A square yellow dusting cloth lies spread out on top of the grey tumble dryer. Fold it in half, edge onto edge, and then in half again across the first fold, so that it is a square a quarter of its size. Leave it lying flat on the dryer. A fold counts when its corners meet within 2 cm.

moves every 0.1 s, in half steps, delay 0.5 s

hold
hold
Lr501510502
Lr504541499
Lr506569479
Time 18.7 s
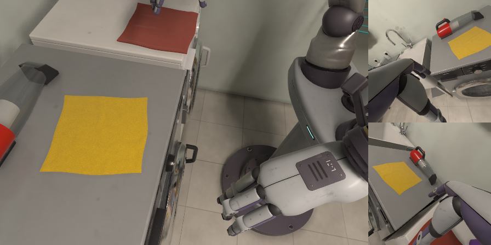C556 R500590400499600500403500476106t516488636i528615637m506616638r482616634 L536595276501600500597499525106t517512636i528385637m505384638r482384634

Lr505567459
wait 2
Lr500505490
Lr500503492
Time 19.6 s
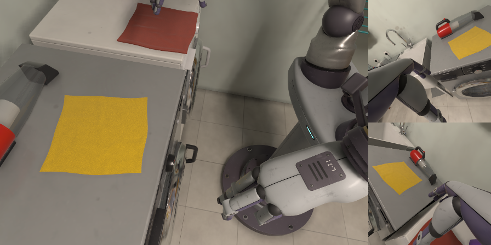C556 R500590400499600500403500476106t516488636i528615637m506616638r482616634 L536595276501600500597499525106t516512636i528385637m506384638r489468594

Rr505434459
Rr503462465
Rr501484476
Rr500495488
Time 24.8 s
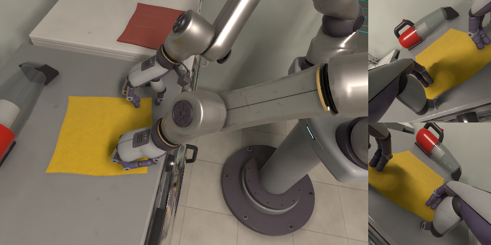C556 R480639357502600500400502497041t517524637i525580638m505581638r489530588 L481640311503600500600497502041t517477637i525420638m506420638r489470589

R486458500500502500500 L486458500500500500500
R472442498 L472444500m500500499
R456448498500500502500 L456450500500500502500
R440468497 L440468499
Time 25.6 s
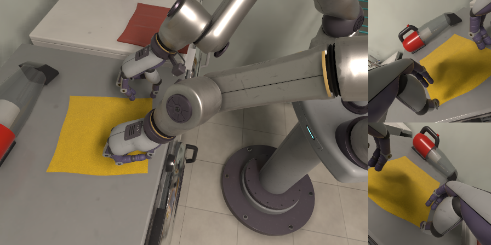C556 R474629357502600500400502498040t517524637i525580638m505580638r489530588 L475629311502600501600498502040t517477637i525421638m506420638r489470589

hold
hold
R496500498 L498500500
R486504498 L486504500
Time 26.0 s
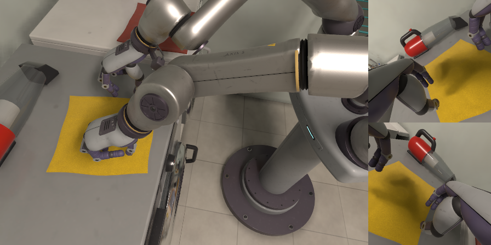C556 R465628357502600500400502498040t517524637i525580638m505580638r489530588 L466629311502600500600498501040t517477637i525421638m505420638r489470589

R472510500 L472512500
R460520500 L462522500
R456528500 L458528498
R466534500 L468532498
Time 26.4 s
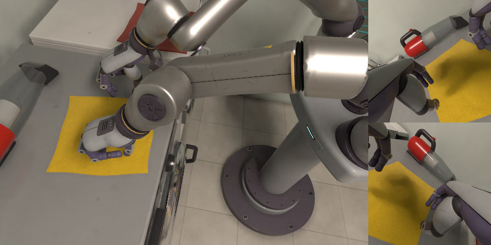C556 R464628357501600500400501498040t517524637i525580638m505580638r489530588 L466629311502600500600498502040t517477637i525421638m506420638r489470589

R478534500 L480534500
R490530498 L490530500
R496524500 L496524500
R500518500 L500516500
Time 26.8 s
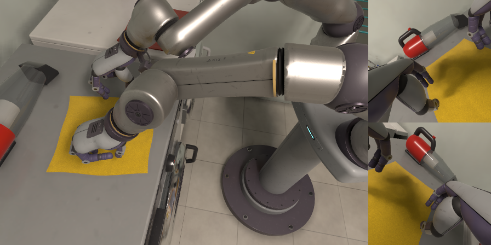C556 R458631357502600500400502498040t517524637i525580638m506580638r489530588 L459632311502600500600498502040t517477637i525421638m505420638r489470589

R500514500 L500514500
R500508500
hold
Ri500500499m500501500 Lm500500501
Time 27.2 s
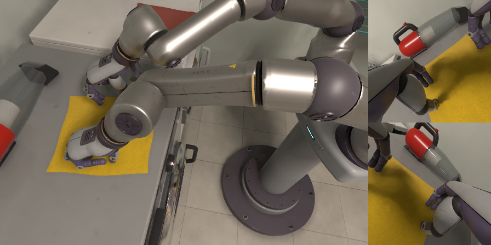C556 R454639357502600500400502498040t517524637i525580638m505580638r489530588 L456639311502600500600498502040t517477637i525421638m505420638r489470589

hold
Li500499501
Ri500501500m500502501 L502508500m500499501
R502506500 L502510500t500499500
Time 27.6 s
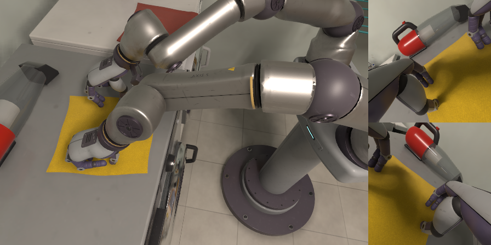C556 R454640357501600500400501498039t517524637i525579638m506579638r489530588 L456640311501600500600499502040t517477637i525421638m506420637r489470589

Li500499500
hold
Rt500502500i500499500m500499501 Lt500497500i500504499m500502500
Rt500504500i500497500m500496500 Lt500495500i499506500m500505500
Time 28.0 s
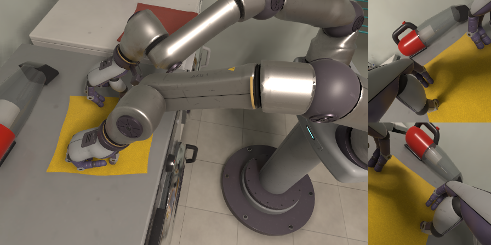C556 R454640357501600500400501498039t517524637i525579637m505579637r489530588 L455640311501600500600499502040t517477637i525421638m505421638r489470589

Rt500504500
Rt500504500i500497500m500496500 Lt500496500i500504500m500504500
Rt500504501i500497501m500497501 Lt500496500i499505500m500504500
Rt500504500i500497500m500497501 Lt500496500i499505500m500504500
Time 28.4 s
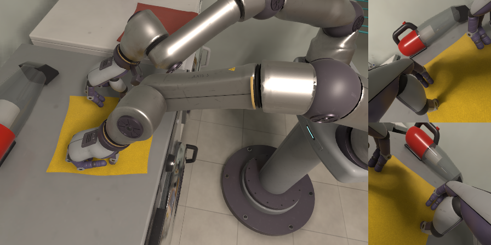C556 R454640357501600500400501498039t517524637i525580637m506579637r489530588 L455640310501600500600499502039t517476637i525421638m506421638r489470589

Rt500505500i500496500m500496501 Lt500496500i500505500m500504500
Rt500505499i500495500m500496500 Lt500496500i499506500m500504500
Rt500504500m500496500 Lt500495500i499505500m500504501
Rt500504500i500496500m500496500 Lt500495500i499505500m500504501
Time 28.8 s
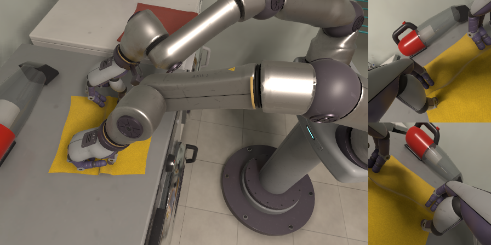C556 R454640357501600500400501498030t517529637i525576638m506574637r489530588 L455640310501600500600499502028t517472637i524428638m506427637r489470589

Ri500495500m500496501 Lt500495500i499506500m500504500
Rt500504500m500496501 Lt500495500i499506500m500505500
Rt500505500i500495500m500496500 Lt500495500i499506500m500505500
Ri500495500m500496500 Lt500495500i499506500m500504501
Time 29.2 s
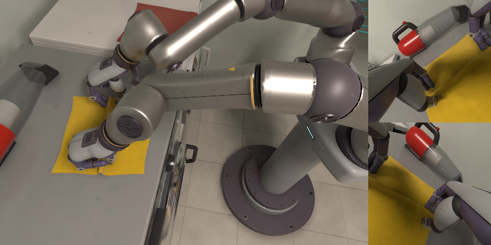C556 R454640357501600500400501498019t517534637i524571638m506568637r489530588 L456640310501600500600499502018t516468637i524435638m506433638r489470589

Rt499505500i500495500m500496500 Lt500494500i499506499m500505500
Rt499505500i500495500m500496501 Lt500494500m500505500
Rt500506500i500495500m500496501 Lt500493499m500505500
Rt500507499i499494500m500495500 Lt500496499m500501500r500500499
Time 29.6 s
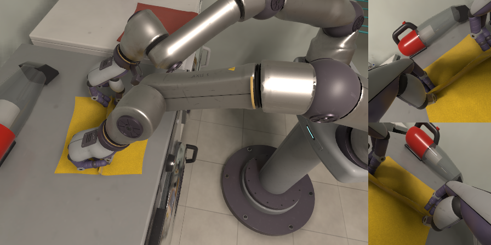C556 R454640357501600500400501498009t517538637i524565638m506563637r489530588 L456640311501600500600499502006t516463637i523442638m506439638r489470589

Ri499494499m500495500 Lt502481493i499511496m500507496r500500497
Ri500496499m500499500 Lt504467485i498518492m500514491r500502495
Rt502520493i499490496m500492496r500499497 Lt506457478i498524488m500518488r500502495
Rt504534485i499483492m500486491r500498495 Lr500501495
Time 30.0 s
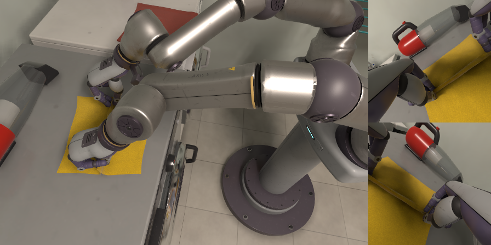C556 R454640357501600500400501498001t516542638i523560638m506558638r489530588 L456640311501600500600499502000t516460638i523445638m506445638r489470589

Rt505543477i498477489m500481487r500498495 Lr500501495
Rr500499495 Lr500501495
Rr500499495 Lr500501495
Rr500499495 Lr500501495
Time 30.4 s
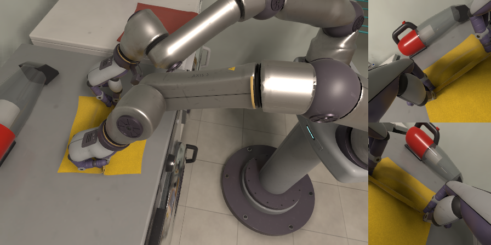C556 R454639357501600500400501498000t517543638i523557639m506555638r489530588 L456640311502600500600499502000t517459637i523445638m506447637r489471584

Rr500499495 Lr500501495
Rr500499495 Lr500500495
Rr500499495
Rr500500496 Lr500499497
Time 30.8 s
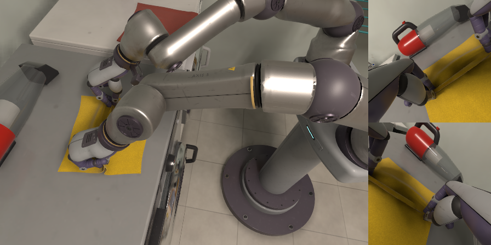C556 R454640357501600500400501498000t516545637i523557638m505554637r489528581 L456640311501600500600499502000t517459637i523444638m506447637r489472578

Rr500501497
Rr500501498
Rr500501498
hold
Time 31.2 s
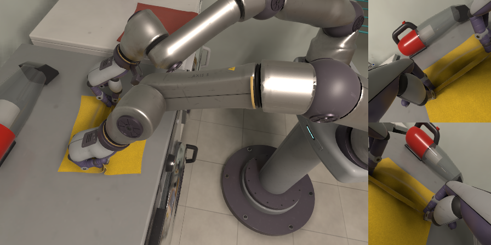C556 R454640357501600500400501498000t516545637i523557639m506554637r489527574 L456640311501600500600499502000t517459637i523444638m505447637r489473572

hold
hold
R510498504500500500500 L508500502500500502500
R520488508500502502500 L516490506500502502500
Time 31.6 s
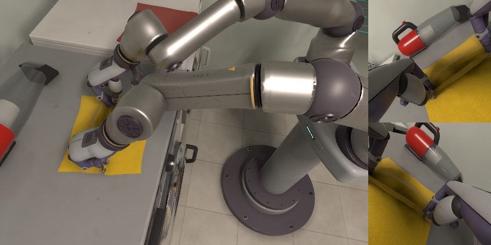C556 R454640357501600500400501498000t516545637i523557638m506554637r489528571 L456640311501600500600499502000t517459637i523444638m505447637r489472570

R526480508 L520482506
R528478508500502500500 L522478506500502502500
R542472512500504500500 L536472510500504500500
R560466519500508500500 L550464514500508500500
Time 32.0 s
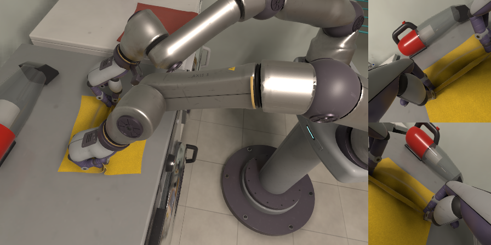C556 R454640357501600500400501498000t516545637i523557639m505554637r489528571 L456640311501600500600499502000t517458637i523444638m506447637r489472570

R574460521500508500500 L560460519500508500500
R582458523500508500500 L568458521502508500500
R580460525500508498500 L568458523502508500500
R584460525500510498500 L570458521500510498500
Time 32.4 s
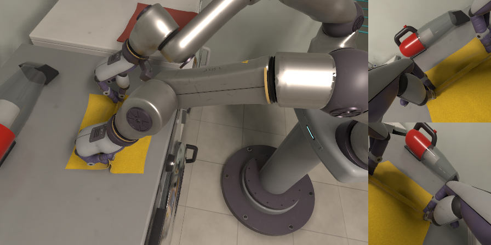C556 R461635359500600500400500500000t516545637i523557639m505554637r489528571 L462635313500600500600500499000t517458637i523444638m505447637r489472570

R582460523500510498500 L570462521500510498500
R582462523502508498500 L570462523500508498500
R580466523502508498500 L568464521500508498500
R580468523500510498500 L566468521500510500500
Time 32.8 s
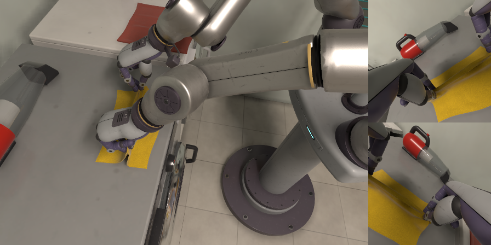C556 R478626363499600500400499507000t516545637i523557639m506554637r489528571 L475626317499600500600501493000t517458637i523444638m506447637r489472570

R568474519500508498500m500482489 L556474519500508500500
R554480517502506498500 L546480514500506498500
R542486512502504498500 L536484510500504498500
R538486510500504498500 L532486508500504498500
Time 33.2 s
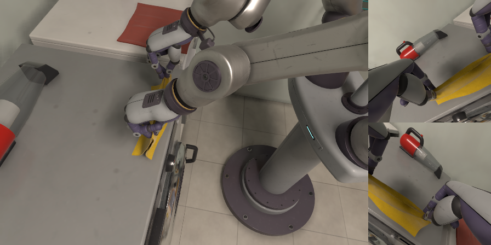C556 R493619367499600500401499512000t517545637i523558639m505554637r489528571 L488619321500600500599500488000t517458637i523444638m506447637r489472570

R520490506 L518492504
R506496504
R500500502502500498500t505541478
L500500498500500500500
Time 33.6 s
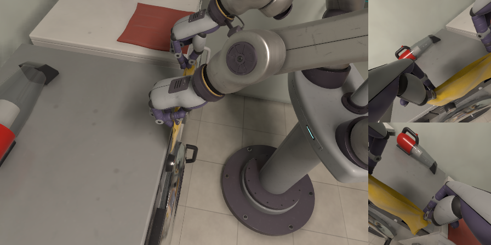C556 R508613371499600500402499518000t517545637i523558639m506554637r489528571 L500613326500600500598500482000t517458637i523444638m506447637r489472570

L500500498
hold
hold
hold
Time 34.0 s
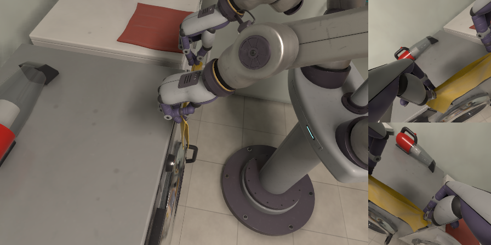C556 R511611372500600499402500519000t517545637i523558639m505553637r489528571 L503612326500600500598500481000t517458637i523444638m506447637r489472570

hold
hold
hold
hold
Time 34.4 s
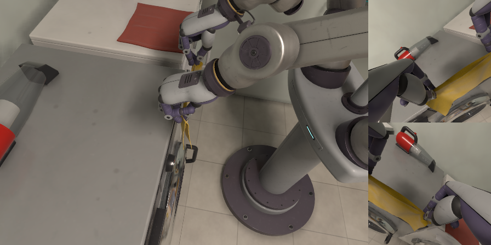C556 R511611372500600500402500519000t517545637i523558639m506553637r489528571 L503612327500600500598500481000t517458637i523444638m506447637r489472570

hold
hold
hold
hold
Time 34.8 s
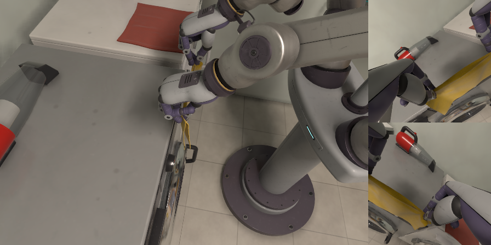C556 R511611372500600500402500519000t517545637i523558639m505553637r489528571 L503612327500600500598500481000t517458637i523444638m505447637r489472570

hold
hold
hold
hold
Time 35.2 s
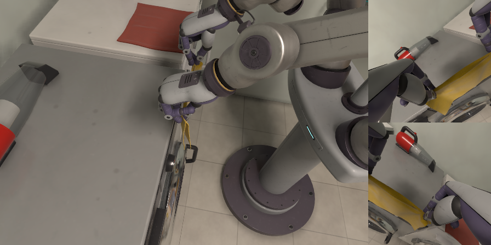C556 R511612372500600500402500519000t517545637i523558639m505554637r489528571 L503612326500600500598500481000t517458637i523444638m505447637r489472570

hold
hold
hold
hold
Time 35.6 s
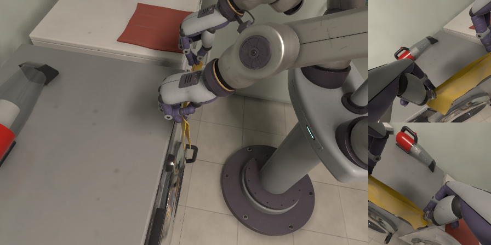C556 R511612372500600500402500519000t517545637i523558639m506554637r489528571 L503612327500600500598500481000t517458637i523444638m505447637r489472570

hold
hold
hold
hold
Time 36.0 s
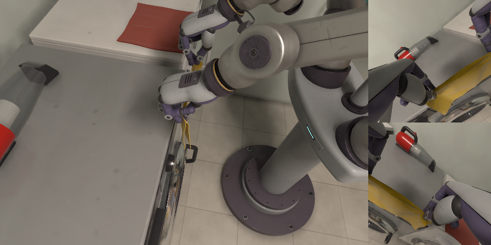C556 R511612372500600500402500519000t517545637i523558639m506554637r489528571 L503612327500600500598500481000t517458637i523444638m505448637r489472570

hold
hold
hold
hold
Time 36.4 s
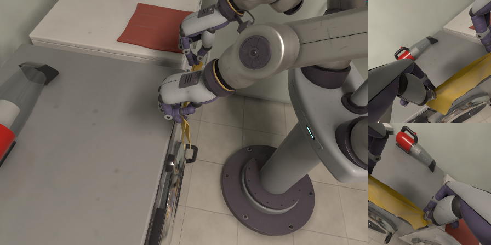C556 R511612372500600500402500519000t517545637i523558639m505554637r489528571 L503612327500600500598500481000t517458637i523444638m506448637r489472570

hold
hold
hold
hold
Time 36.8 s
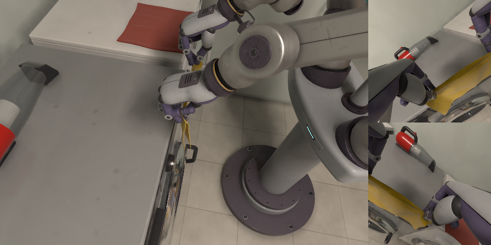C556 R511612372500600500402500519000t517545637i523558639m506554637r489528571 L503612327500600500598500481000t517458637i523444638m505448637r489472570

hold
hold
hold
hold
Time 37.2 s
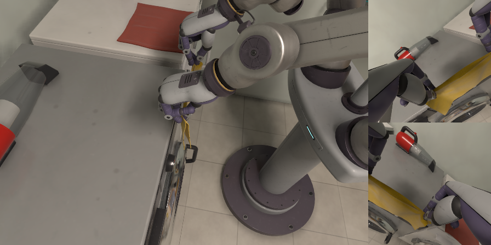C556 R511612372500600500402500519000t517545637i523558639m505554637r489528571 L503612327500600500598500481000t517458637i523444638m505448637r489472570

R496518500 L496518498
R492536502 L490536500
R482546504500500498500 L480546502500500498500
R470548506498500496500 L472548504500500496500
